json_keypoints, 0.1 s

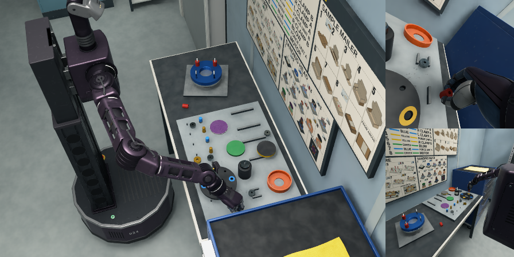R 408 -603 57, 0 0 -100, 77 -63 0, 12, tips 13 27 104, 20 52 105, 6 51 105, -8 34 49, -18 34 44. Base. Camera 129 -1400 1577, 12 61 -78, 96 -28 -7
{"arm": {"points": [408.2, -603.1, 177.1, 396.1, -593.3, 57.0, 420.7, -613.5, 57.1], "thumb": [12.8, 27.2, 104.4], "index": [19.7, 51.8, 104.9], "middle": [5.7, 51.4, 105.0], "ring": [-8.3, 34.4, 48.8], "little": [-18.1, 33.9, 44.4]}, "base": [0.0, 0.0, 0.000]}

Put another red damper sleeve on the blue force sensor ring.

{"arm": {"points": [408.5, -601.3, 189.5, 400.9, -595.2, 69.5, 416.4, -607.9, 69.5], "thumb": [13.6, 35.6, 101.9], "index": [19.0, 47.9, 103.7], "middle": [5.2, 47.9, 103.6], "ring": [-8.4, 34.1, 49.3], "little": [-17.9, 34.0, 44.3]}, "base": [-0.2, -0.1, 0.000]}
